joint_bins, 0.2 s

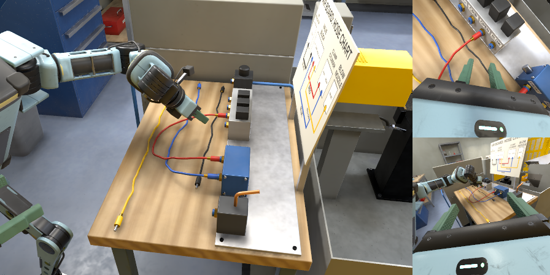R joints 72 28 -6 125 -84 69 -20, 471 -106 259, 22 97 -7, 97 -22 6, 110. L joints 109 61 -66 111 -135 110 93, 560 442 101, 35 56 -75, 85 -53 0, 35. Torso joints 294. Base. Camera 920 -319 700, -32 71 -63, 91 41 1

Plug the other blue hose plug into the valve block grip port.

128 128 128 128 128 128 128 255 124 140 132 124 129 135 139 81 128 128 128 128
